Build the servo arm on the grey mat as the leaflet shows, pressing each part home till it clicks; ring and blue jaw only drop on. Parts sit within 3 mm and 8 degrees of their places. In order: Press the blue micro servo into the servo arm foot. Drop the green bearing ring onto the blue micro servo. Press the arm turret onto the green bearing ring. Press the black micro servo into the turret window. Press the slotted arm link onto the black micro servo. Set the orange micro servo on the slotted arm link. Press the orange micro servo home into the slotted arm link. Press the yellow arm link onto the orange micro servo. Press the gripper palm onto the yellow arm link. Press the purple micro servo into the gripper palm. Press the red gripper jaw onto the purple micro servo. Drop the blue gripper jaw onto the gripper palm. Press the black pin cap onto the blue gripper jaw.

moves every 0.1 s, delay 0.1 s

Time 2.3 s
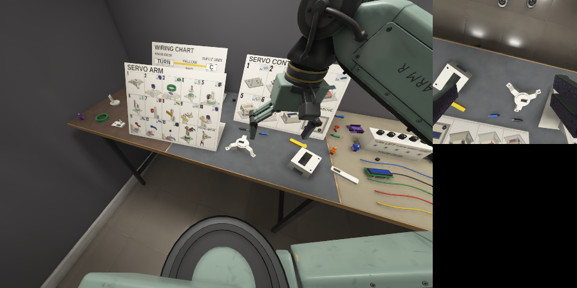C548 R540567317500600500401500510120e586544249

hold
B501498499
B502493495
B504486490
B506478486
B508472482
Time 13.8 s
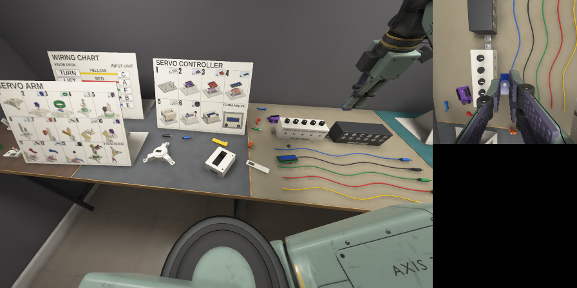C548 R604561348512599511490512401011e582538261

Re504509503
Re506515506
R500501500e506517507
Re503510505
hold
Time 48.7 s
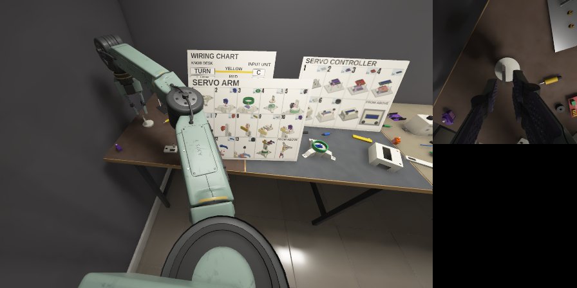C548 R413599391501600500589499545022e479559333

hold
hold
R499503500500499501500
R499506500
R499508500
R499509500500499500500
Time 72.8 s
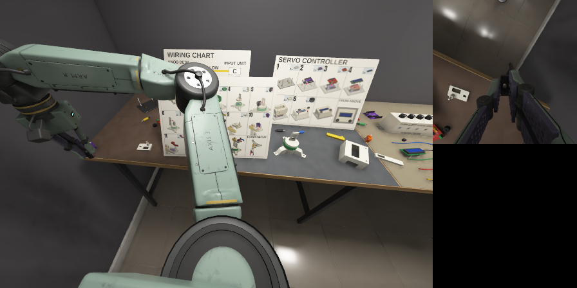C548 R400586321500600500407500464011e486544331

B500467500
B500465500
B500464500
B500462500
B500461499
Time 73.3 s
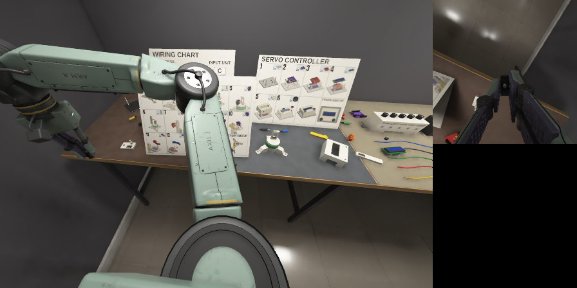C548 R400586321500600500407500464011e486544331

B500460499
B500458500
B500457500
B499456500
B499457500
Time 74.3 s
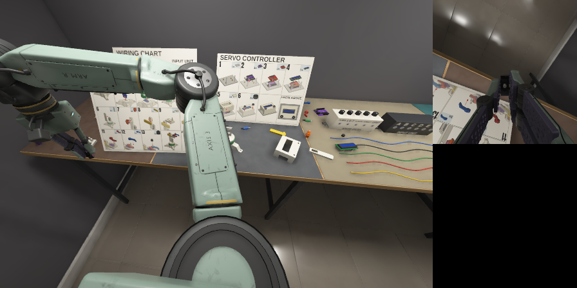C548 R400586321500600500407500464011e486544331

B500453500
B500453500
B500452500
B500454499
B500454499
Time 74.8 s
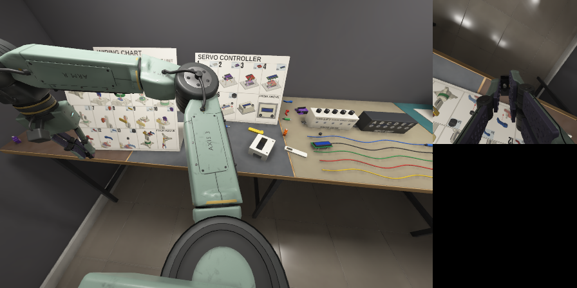C548 R400586321500600500407500464011e485544331

B500453500
B500452500
B500454500
B500454500
B500454500
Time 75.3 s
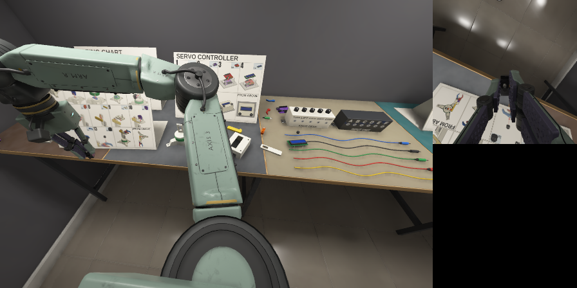C548 R400586321500600500407500464011e486544331

B500455499
B500456499
B500457500
B500457500
B500457500
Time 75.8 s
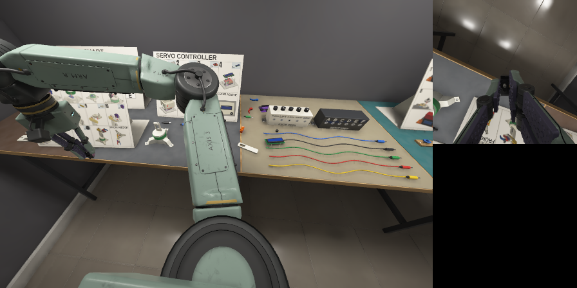C548 R400586321500600500407500464011e486544331

B500457500
B500459500
B500460500
B500462499
B500463499
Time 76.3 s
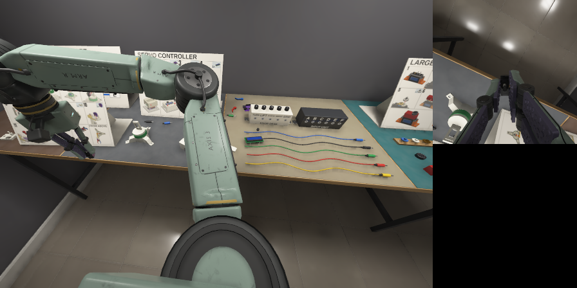C548 R400586321500600500407500464011e486544331

B499464500
B499465500
B500467500
B500468500
B500470500
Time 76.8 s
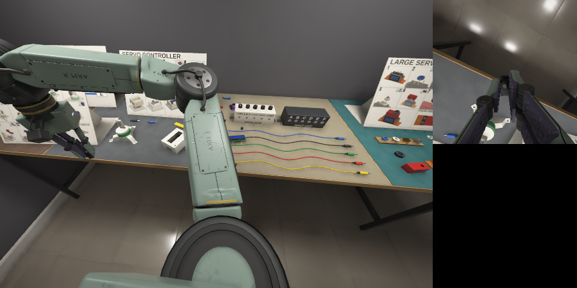C548 R400586321500600500407500464011e486544331

B500471500
B500472500
B500474499
B500477499
B500479500
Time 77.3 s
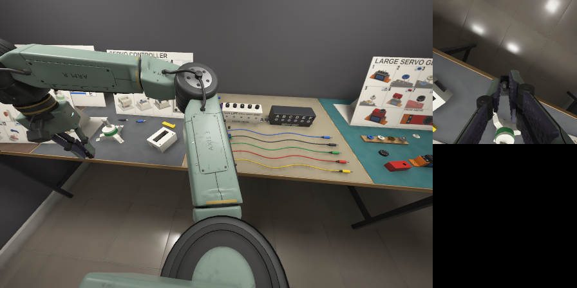C548 R400586321500600500407500464011e487544331

B500480500
B500482500
B500483500
B500485500
B500487500
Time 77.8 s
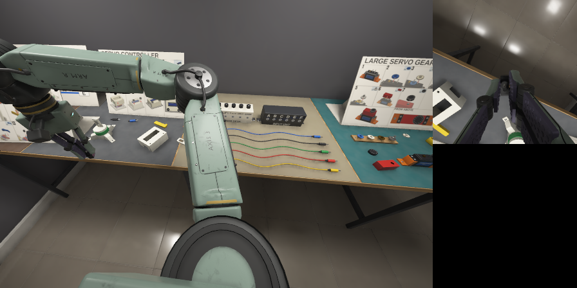C548 R400586321500600500407500464011e487544331

B500489500
B500491500
B500494500
B500496500
B500497500
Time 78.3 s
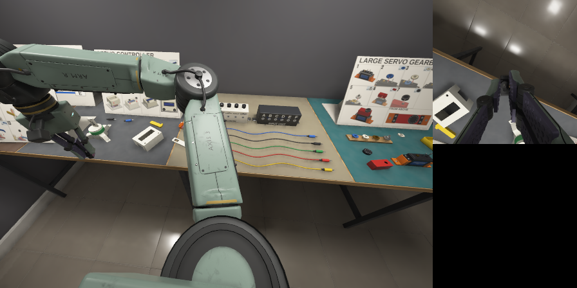C548 R400586321500600500407500464011e488544331

hold
hold
hold
hold
hold
R497499500502505500500
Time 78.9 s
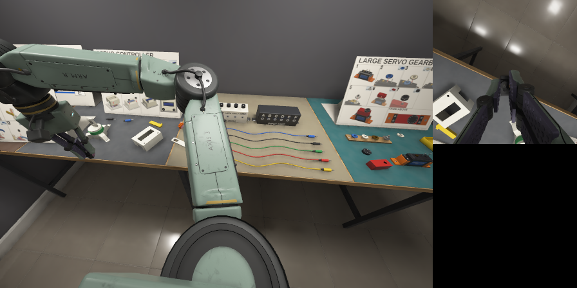C548 R400586321500600500407500464011e488544331

R493498499505511500500
R487495497509520500500
R481493496513529502500e478485488
R476491496517537505500e472487486
R473490496520542507500e466492485
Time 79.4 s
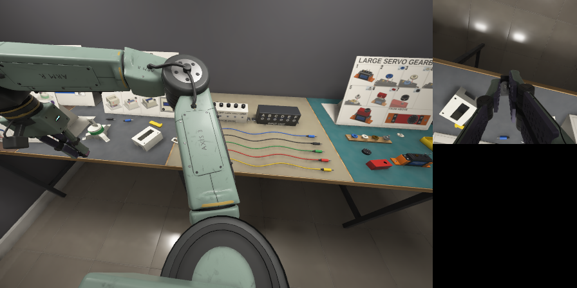C548 R395584320501599513400502492011e482539327

R473490497520543510500e465492483
R473492497521543514500e466489479
R477496502522541517500e472488479
R480501508522540520500
R484508515522538523500
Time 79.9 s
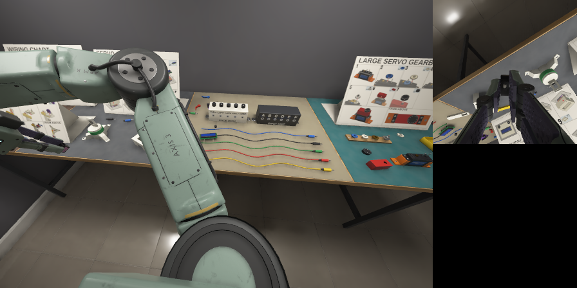C548 R381580319505588547426472561011e464533317

R487513520522536526500
R489515523523533528500
R489516524523531530500
R489517524523529533500
R489517524523527536500
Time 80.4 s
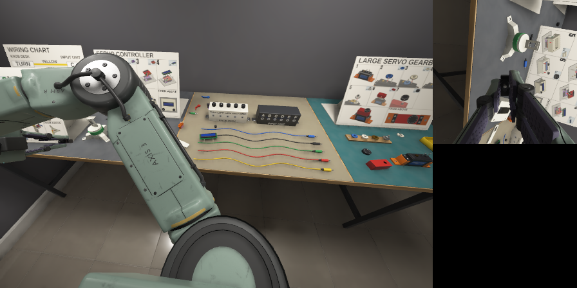C548 R373587331508563577506422563011e452536311

R489517524524524537500
R490517524524521538500
R490518524524518540500
R489518524524515541500
R489517523523511541500e484530498
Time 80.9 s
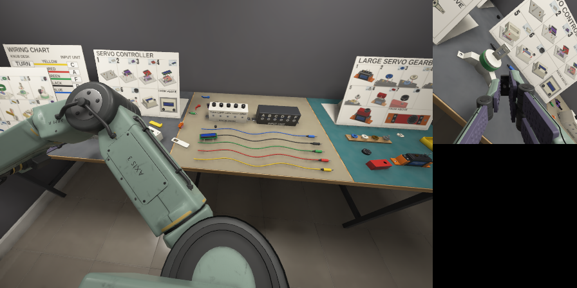C548 R368594342510534593572432517011e444547310

R490516523523508540500
R493514523520505535500e488525496
R495512524516502528500e491518496
R497507523510500518500e496511499
R500504520505500509500
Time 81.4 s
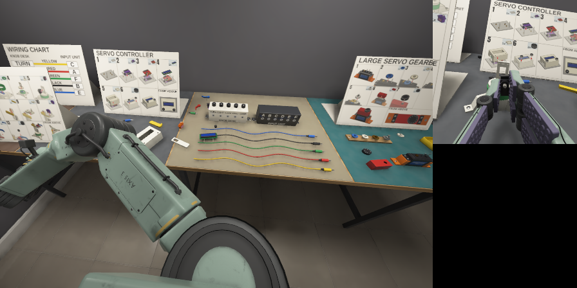C548 R363601354511503599599491490011e437560308

R502502515
R501501509
R501500504
hold
R500500501
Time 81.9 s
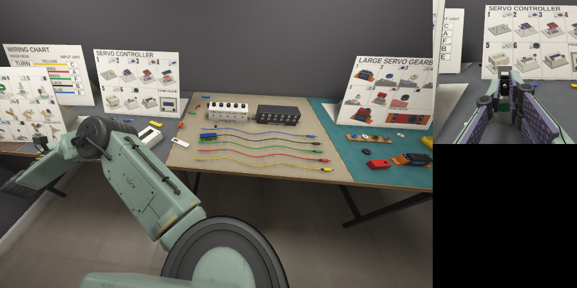C548 R363602361510500599599500490011e437562309

hold
hold
R500500502500500501500
R500500504
R501501505499500501500
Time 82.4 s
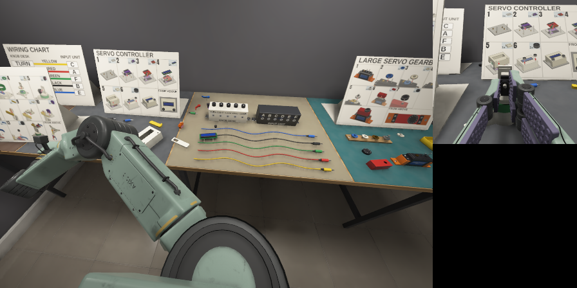C548 R363602362510500599599500490011e437562309

R501501505
R500500505
R500499505
R501500505
R501500505
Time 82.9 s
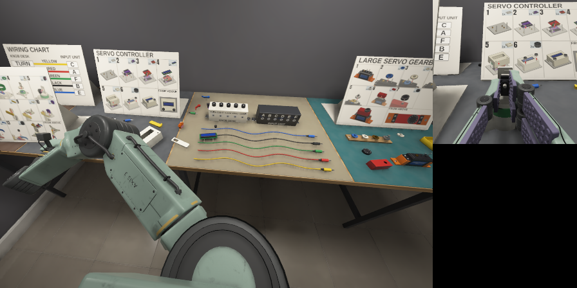C548 R363602365510501599599501490011e438563310

R501500507
R501500508
R501501510
R501501512
R502501514
R500501501500500500500
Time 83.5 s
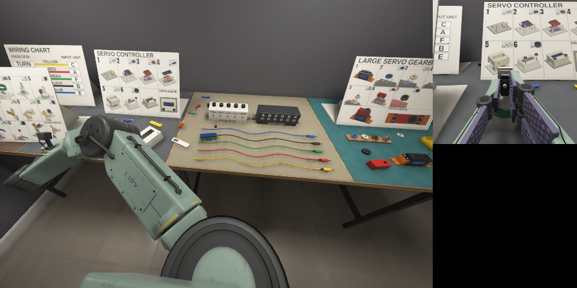C548 R363602365511502599599500489011e438563311

hold
hold
hold
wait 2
R501501500501500500500
R501501499
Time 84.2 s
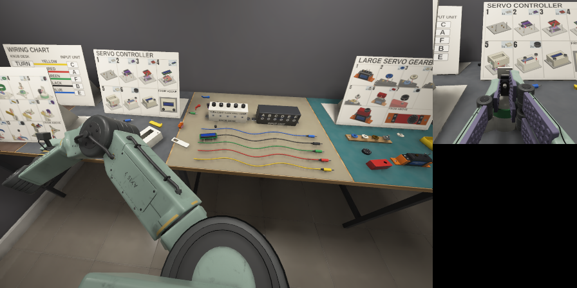C548 R363602365511501599599501489011e438563310

hold
hold
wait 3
R499500499
hold
hold
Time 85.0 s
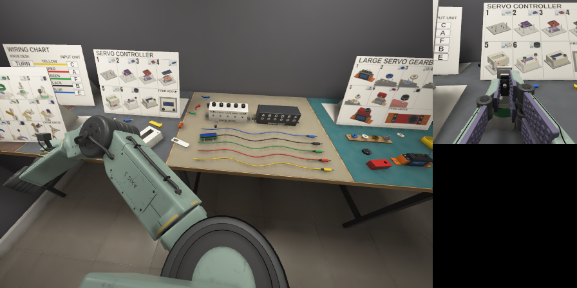C548 R363602364511501599599501489011e438563310

hold
R500500499
R500500497
R499500497
R499500498
R500500499
